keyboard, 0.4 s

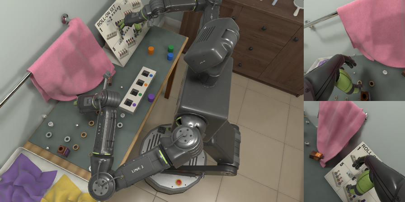R -72 838 890, -17 99 1, -98 -17 8, 60, tips 15 9 124, 24 84 125, 7 85 125, -10 40 66, -21 39 60. L -223 857 461, -4 95 31, 100 4 0, 60, tips 15 -9 124, 24 -84 126, 7 -85 125, -10 -40 66, -21 -39 60. Base. Camera 1836, 5 87 49, 100 -6 0

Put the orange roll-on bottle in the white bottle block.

L> d26 f15 w75 i6 q4
